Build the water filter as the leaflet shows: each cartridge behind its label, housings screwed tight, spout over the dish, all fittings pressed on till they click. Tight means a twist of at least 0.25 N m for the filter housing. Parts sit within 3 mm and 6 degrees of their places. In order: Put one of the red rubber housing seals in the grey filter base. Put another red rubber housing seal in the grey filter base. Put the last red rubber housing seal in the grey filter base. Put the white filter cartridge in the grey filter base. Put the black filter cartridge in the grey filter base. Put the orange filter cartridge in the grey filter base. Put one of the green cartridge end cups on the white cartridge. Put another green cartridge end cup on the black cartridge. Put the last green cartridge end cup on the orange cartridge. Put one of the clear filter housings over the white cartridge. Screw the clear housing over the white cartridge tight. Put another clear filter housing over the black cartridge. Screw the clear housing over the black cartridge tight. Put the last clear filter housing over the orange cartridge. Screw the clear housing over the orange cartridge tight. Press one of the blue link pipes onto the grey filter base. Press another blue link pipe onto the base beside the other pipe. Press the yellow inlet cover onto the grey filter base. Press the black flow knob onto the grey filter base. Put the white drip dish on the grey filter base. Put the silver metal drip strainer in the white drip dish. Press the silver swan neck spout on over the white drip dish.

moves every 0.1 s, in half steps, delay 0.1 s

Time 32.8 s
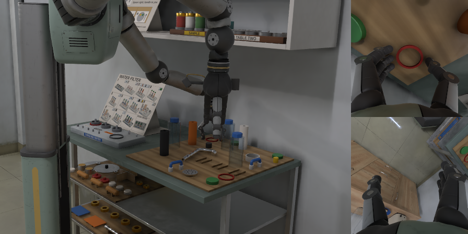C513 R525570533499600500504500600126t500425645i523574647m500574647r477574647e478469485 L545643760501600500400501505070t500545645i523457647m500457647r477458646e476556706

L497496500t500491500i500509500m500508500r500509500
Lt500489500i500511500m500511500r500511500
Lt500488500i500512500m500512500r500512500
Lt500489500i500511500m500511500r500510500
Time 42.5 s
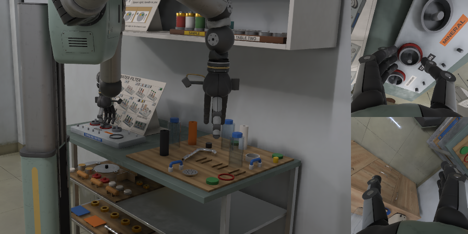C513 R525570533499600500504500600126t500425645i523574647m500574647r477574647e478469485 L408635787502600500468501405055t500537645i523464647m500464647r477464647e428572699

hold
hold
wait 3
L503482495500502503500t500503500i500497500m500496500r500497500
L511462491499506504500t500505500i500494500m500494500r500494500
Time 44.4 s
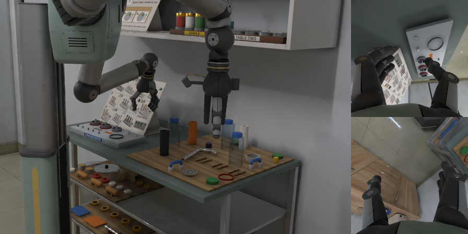C513 R525570532499600500504500600126t500425645i523574647m500574647r477574647e478469485 L463604746488597522410498456069t500544645i523457646m500457647r477457647e407573673

L600480414496550492500
L600488414495550494500
L602502413492550497500
L598516410490548500500
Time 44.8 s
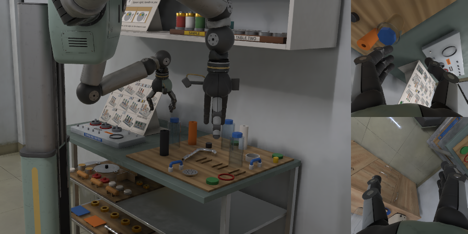C513 R525570532499600500504500600126t500425645i523574647m500574647r477574647e478469485 L485601727500597522400502493069t500544645i523457646m500457647r477457647e411574671

L593528407489546502500
L590534405486544502500
L585538401485542504500
L580538398487538505500
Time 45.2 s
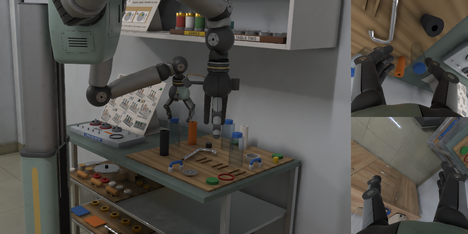C513 R525570532499600500504500600126t500425645i523574647m500574647r477574647e478469485 L506607706504599513404500526069t500544645i523457646m500457647r477457647e420576670

L574536396488536506500
L571536393487534508500
L568536391490532507500
L569534387491530506500
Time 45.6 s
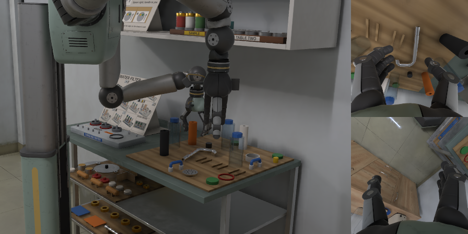C513 R525570532499600500504500600126t500425645i523574647m500574647r477574647e478469485 L522615683499600504414497551069t500544645i523457646m500457647r477457647e433577668

L565534384492528504500
L562536385494528501500
L560540388497526498500
L556542390497524498500
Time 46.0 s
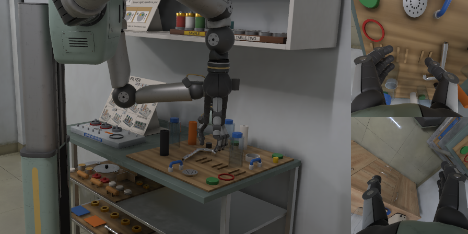C513 R525570532499600500504500600126t500425645i523574647m500574647r477574647e478469485 L537624657497600501427497568069t500544645i523457646m500457647r477457647e447575665

L547544403496522495500
L537544423496518495500
L524544446496512495500
L514536466496506495500
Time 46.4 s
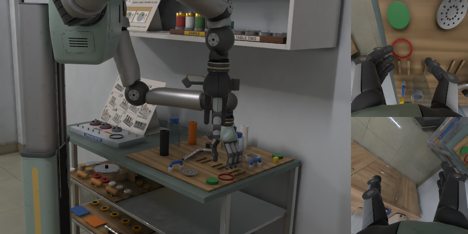C513 R525570532499600500504500600126t500425645i523574647m500574647r477574647e478469485 L547634638499600501438499579069t500544645i523457646m500457647r477457647e460572663

L505522486
L500506497498502499500
hold
L498498503498500499500
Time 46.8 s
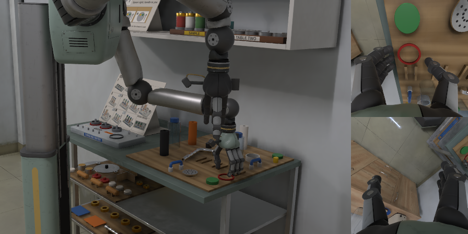C513 R525570532499600500504500600126t500425645i523574647m500574647r477574647e478469485 L548638635500600500440500580069t500544645i523457646m500457647r477457647e462571663

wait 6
L498498503
hold
hold
hold
L500500503
L502504504
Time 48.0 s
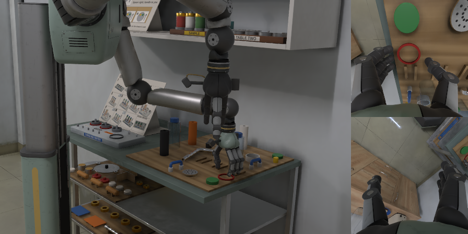C513 R525570532499600500504500600126t500425645i523574647m500574647r477574647e478469485 L548638635500600499440501580069t500544645i523457646m500457647r477457647e462572663

L502506504
L499508504
L500508503
L499508502
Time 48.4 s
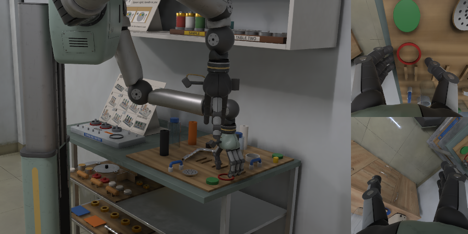C513 R525570532499600500504500600126t500425645i523574647m500574647r477574647e478469485 L548639635500600499440501580069t500544645i523457646m500457647r477457647e463571663

L499508502
L499508502
L499506502
L498508503
